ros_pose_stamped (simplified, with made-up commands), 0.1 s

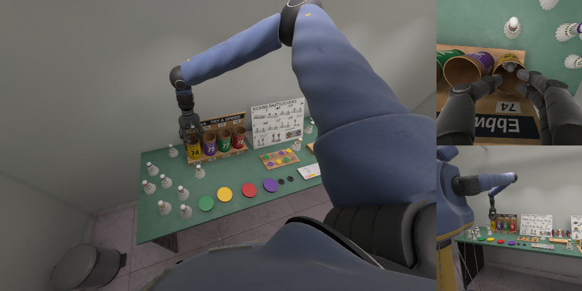R 755 -63 201, 0 1 -100, -1 100 1, 29, tips 0 -26 177, 15 25 178, -15 25 178. Base. Camera 133 -28 816, 63 -20 -75, -30 -95 0
pose: {position: {x: 0.7545, y: -0.0625, z: 0.2011}, orientation: {x: 0.003, y: -1.000, z: -0.003, w: 0.000}}
gripper: {position: 0.0287}
thumb: {thumb_x: 0.0000, thumb_y: -0.0261, thumb_z: 0.1769}
index: {index_x: 0.0152, index_y: 0.0251, index_z: 0.1783}
middle: {middle_x: -0.0152, middle_y: 0.0252, middle_z: 0.1785}
base: {forward: 0.0000, left: 0.0000, turn_left: 0.000}

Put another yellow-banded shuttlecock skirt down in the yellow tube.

pose: {position: {x: 0.7530, y: -0.0611, z: 0.2135}, orientation: {x: 0.003, y: -1.000, z: -0.003, w: 0.000}}
gripper: {position: 0.0288}
thumb: {thumb_x: 0.0000, thumb_y: -0.0261, thumb_z: 0.1768}
index: {index_x: 0.0152, index_y: 0.0246, index_z: 0.1783}
middle: {middle_x: -0.0152, middle_y: 0.0247, middle_z: 0.1784}
